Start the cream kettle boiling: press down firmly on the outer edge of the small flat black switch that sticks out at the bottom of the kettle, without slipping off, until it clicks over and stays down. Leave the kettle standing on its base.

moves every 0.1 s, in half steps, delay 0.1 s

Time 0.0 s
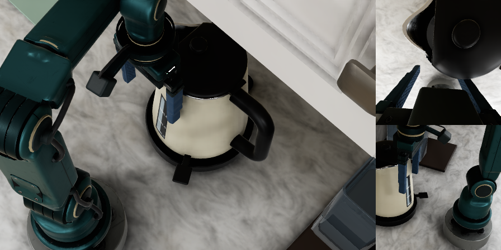C566 R493701349497600501570502429080

hold
R498500498
R497500495
R493500493
R492502488500498500500
R491502482500494500500
R490502476502490498486
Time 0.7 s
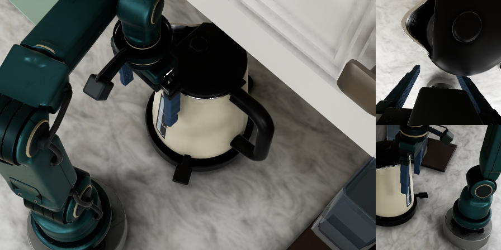C566 R492701348497600501571502430080

R494504468502484498500
R501506464502482498474
R509508461502478498500
R518512459502476498482
R526516458502474498500
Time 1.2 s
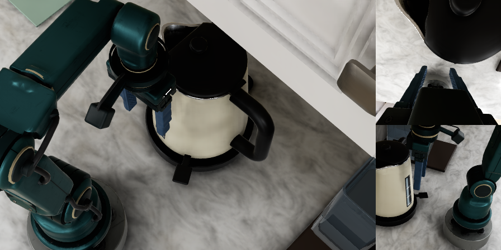C566 R493703341498600503580503440031

R530520457503474496482
R534526459503474496500
R533530463503472496487
R532534467503472496500
R530540471503472496500
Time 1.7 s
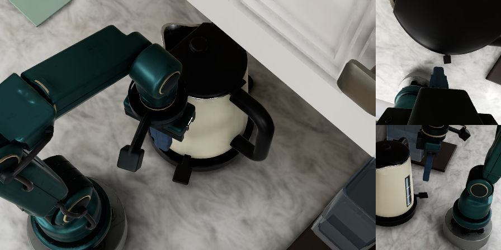C566 R499708333499600505590503456000

R527544476503472496500
R524546482503474496500
R519546487502478498500
R516546491502484498500
R511542494
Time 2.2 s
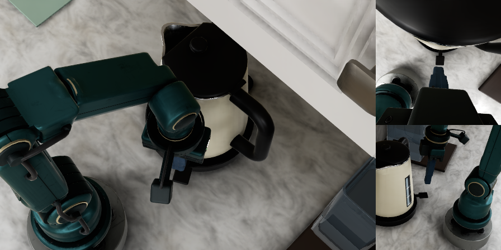C566 R504717330499600507596503472000

R507540495
R502534498
R502528498
R502520500
R500514500
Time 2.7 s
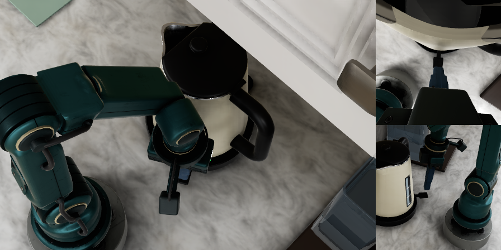C566 R505724330499600507596503474000

R500510500
hold
R500502500
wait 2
R500500500
R500504500
R500508498
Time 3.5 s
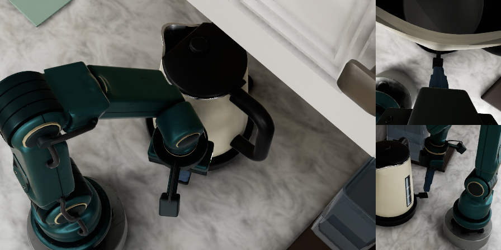C566 R505725330500600507596502473000

R500512498
R500514498
R500514498
R500512498
R500512498
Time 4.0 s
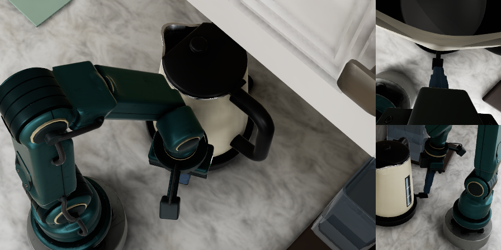C566 R505728329499600507596503473000

R500510500
R500508500
R500506500
R500506500
hold
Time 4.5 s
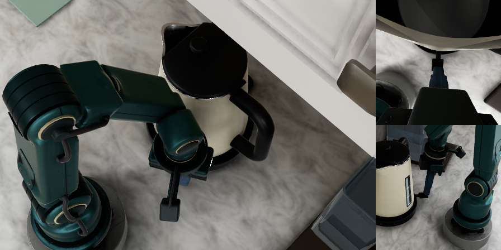C566 R505730329499600507596502473000

R500506498
hold
R498506498
R498506498
R498506500
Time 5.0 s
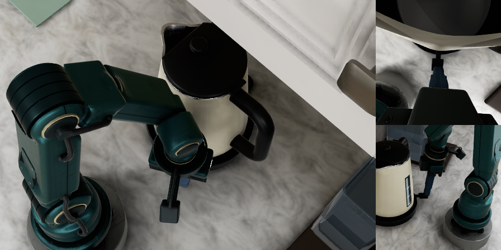C566 R505731329500600507596502473000

R500506500
R500506500
R500506500
R500506500
hold
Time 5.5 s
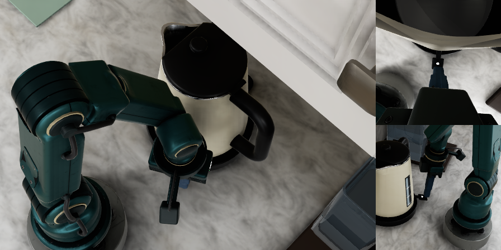C566 R505732329499600507596502473000

R500504500
R502504500
R502506500
hold
R500504500
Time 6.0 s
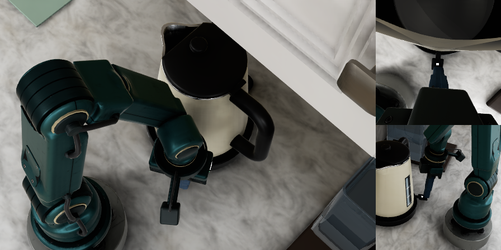C566 R505733329499600507596503473000

R500506500
hold
R500508502
R500510502
R500500500
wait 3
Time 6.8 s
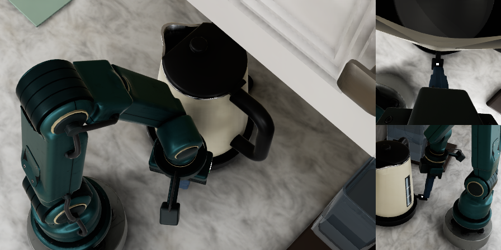C566 R505733329500600507596502473000

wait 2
R500496502
R500490500
R500480500
R498470500500500500521
R500460498
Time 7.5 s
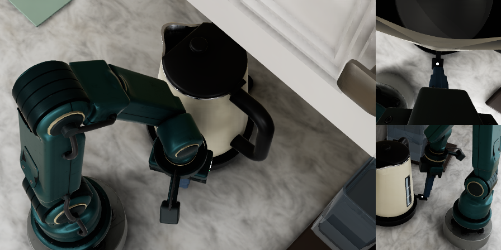C566 R505731329499600507596502473000

R500454498500500500530
R501446496
R499442494500500500524
R499440492
R502442490500500500510
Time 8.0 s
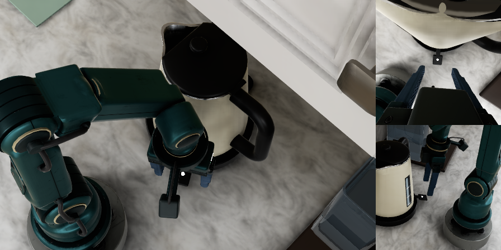C566 R505720328500600508596502473069

R504444491
R504446491
R502452490
R500460490
R499470492
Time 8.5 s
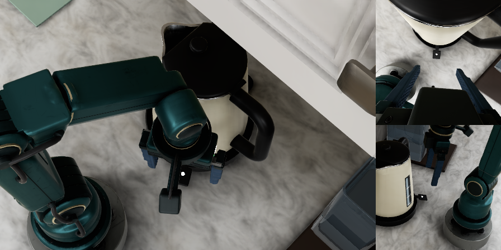C566 R505709326500600508596502473080

R501478494
hold
hold
hold
hold
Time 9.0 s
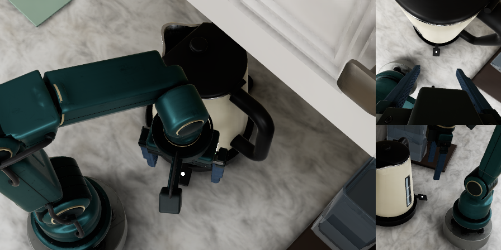C566 R505706325500600508596502473080

hold
hold
hold
hold
hold
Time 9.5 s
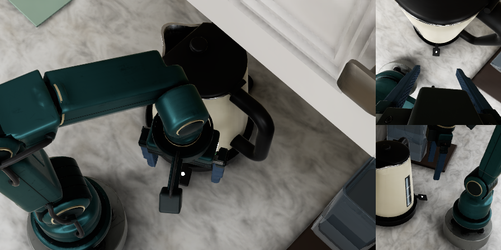C566 R505706325500600507596502473080

hold
hold
hold
hold
hold
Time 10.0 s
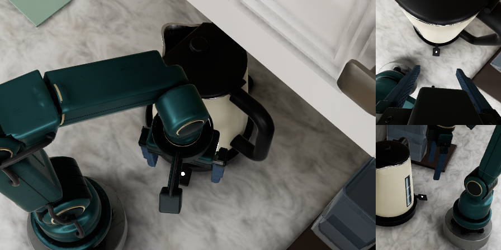C566 R505706325500600507596502473080

done
